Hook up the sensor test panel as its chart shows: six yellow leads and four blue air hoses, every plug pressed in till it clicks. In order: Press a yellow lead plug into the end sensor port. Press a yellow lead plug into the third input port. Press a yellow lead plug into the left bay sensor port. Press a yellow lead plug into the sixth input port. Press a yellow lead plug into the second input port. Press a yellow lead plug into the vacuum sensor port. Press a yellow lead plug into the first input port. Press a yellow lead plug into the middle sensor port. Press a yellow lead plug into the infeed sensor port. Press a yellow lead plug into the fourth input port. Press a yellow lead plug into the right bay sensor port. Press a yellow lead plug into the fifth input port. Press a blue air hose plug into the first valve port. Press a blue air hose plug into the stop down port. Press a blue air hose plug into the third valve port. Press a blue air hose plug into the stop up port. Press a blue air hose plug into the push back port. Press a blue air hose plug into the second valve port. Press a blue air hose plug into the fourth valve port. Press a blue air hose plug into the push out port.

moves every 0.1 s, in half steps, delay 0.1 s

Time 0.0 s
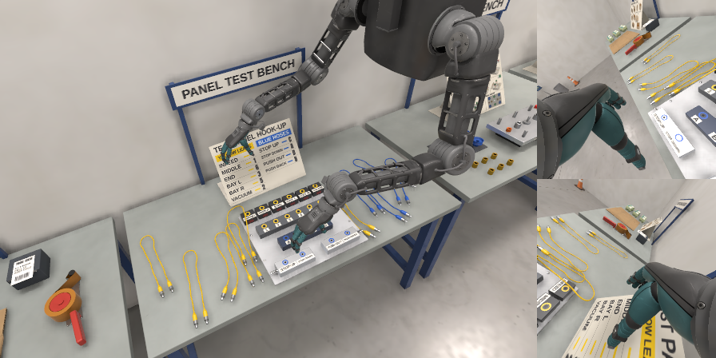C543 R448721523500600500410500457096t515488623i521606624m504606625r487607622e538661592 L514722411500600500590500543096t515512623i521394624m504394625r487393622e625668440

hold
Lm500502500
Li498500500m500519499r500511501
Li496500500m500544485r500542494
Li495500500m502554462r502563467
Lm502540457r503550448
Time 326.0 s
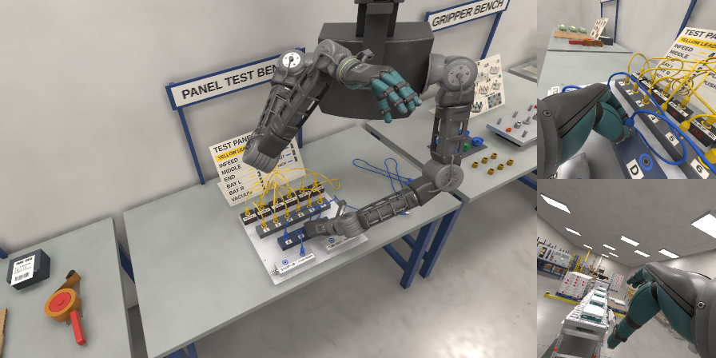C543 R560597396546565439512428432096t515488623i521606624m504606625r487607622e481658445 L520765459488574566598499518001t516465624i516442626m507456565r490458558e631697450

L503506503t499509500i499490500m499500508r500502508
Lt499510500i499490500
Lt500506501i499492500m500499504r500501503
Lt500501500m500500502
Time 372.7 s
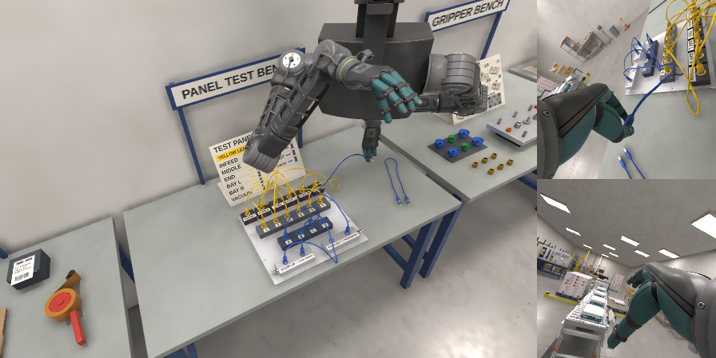C543 R560597396546565439512428432096t515488623i521606624m504606625r487607622e481658445 L587732517512599495544499590000t515463624i516440625m507455563r490457556e681673520

L440500445512528523500
L438500443514528523500
L437500442516526522500
L437500442517526520500
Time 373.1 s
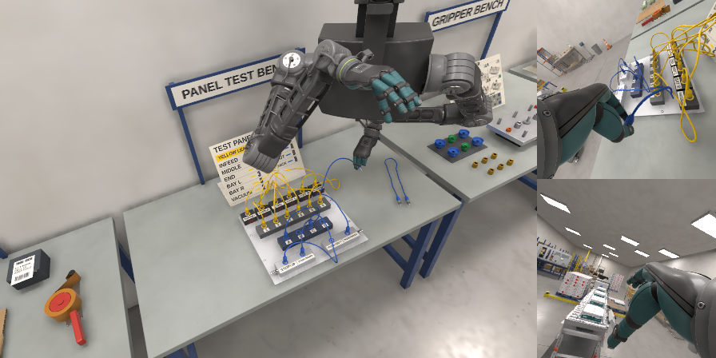C543 R560597396546565439511428432096t515488623i521606624m504606625r487607622e481658445 L574732507498600502560500580000t515463624i516440625m507455563r490457556e681678512

L435500441518526521500
L432500438518524521500e475544428
L425500437520522520500e465548419
L421502436523522520500
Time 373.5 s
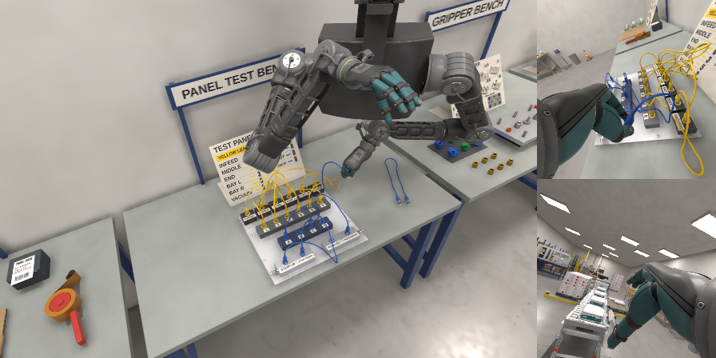C543 R560597396546565439511428432096t515488623i521606624m504606625r487607622e481658445 L559732494485597517574500567000t515463624i516440625m507455563r490457556e678686499

L419502435525522520500
L420502430527520518500
L417502428525518517500
L414504428524514515500
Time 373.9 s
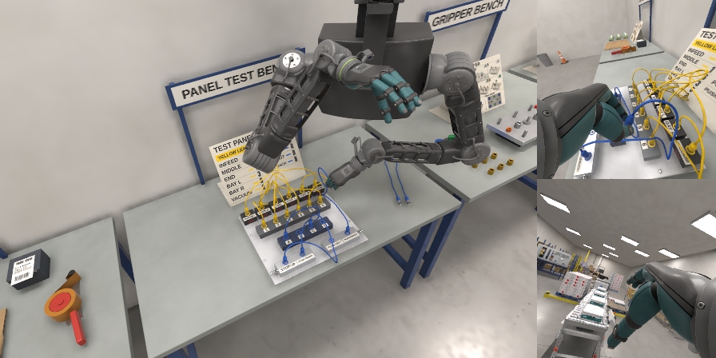C543 R560597396546565439511428432096t515488623i521606624m504606625r487607622e481658445 L541732481476590537584500555000t515463624i516440625m507455563r490457556e667695480

L416506429525512514500
L416506429524512513500
L416510426522510511500
L416520429522508511500
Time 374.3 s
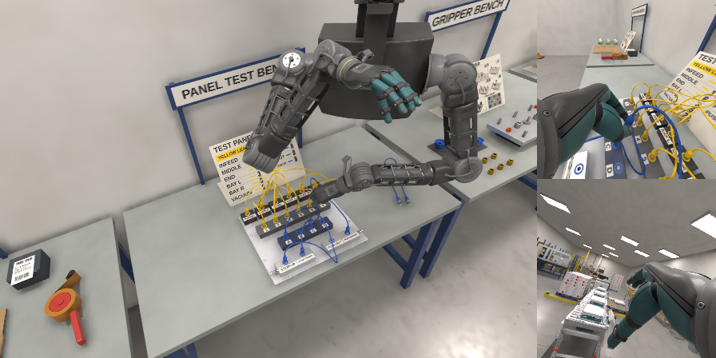C543 R560597396546565439511428432096t515488623i521606624m504606625r487607622e481658445 L523732466472579554589500546000t515463624i516440625m507455563r490457556e651698460

L426542438521504510500
L446570453518504507500
L465588470513502506500
L483592483
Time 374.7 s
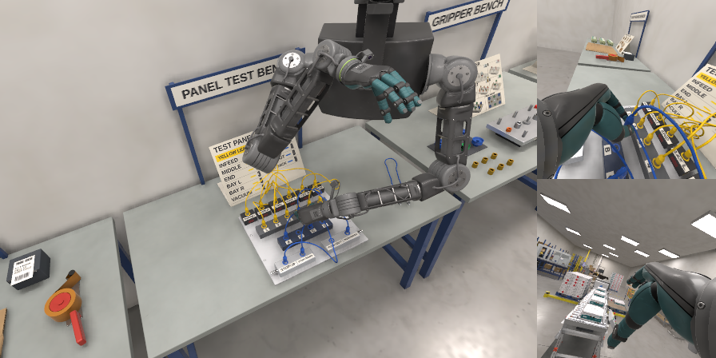C543 R560597396546565439512428432096t515488623i521606624m504606625r487607622e481658445 L509742455470569566591500542000t515463624i516440625m507455563r490457556e635697449

L497582495
L501566498
L501546498t504469485i506532484
L500526500
